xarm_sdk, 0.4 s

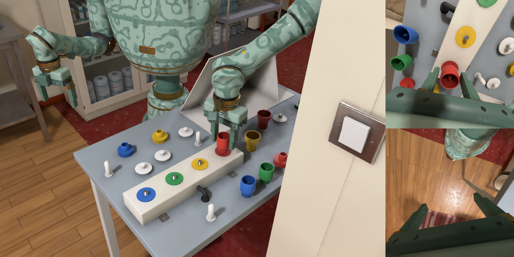R 332 -250 84, 0 0 -100, 0 100 0, 110. L 353 332 85, 1 0 -100, -33 -95 0, 49. Base. Camera 1072 511 675, -75 -28 -60, -35 94 -1
right.set_servo_cartesian([331.5, -249.6, 83.7, -180.0, 0.0, -180.0])
right.set_gripper_position(850)
left.set_servo_cartesian([353.3, 332.0, 85.4, -179.9, -0.3, -19.1])
left.set_gripper_position(381)
base.move(0.0, 0.0, 0.0)

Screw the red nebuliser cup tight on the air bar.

right.set_servo_cartesian([331.9, -249.5, 83.7, -180.0, 0.0, -180.0])
left.set_servo_cartesian([353.0, 332.6, 85.7, -180.2, -0.2, 31.5])
